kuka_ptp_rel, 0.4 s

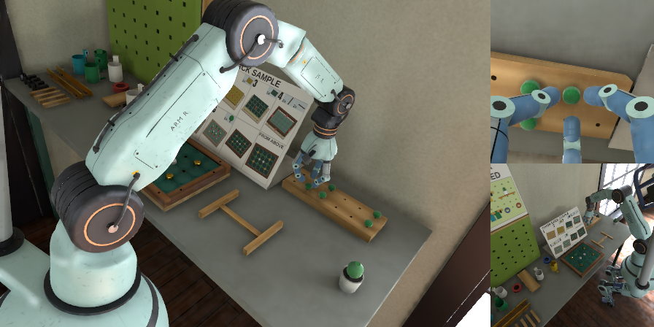R joints 23 31 86 6 53 -84, 493 -214 69, 0 0 -100, 53 85 0, 28, tips 0 -22 146, 19 11 147, -19 11 146. Torso joints 155. Base. Camera -320 -393 678, 73 35 -59, 50 -86 12

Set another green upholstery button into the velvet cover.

PTP_REL {A1 -0.09, A2 1.83, A3 0.44, A4 0.17, A5 -2.26, A6 -0.20}
GRIP(28.4)
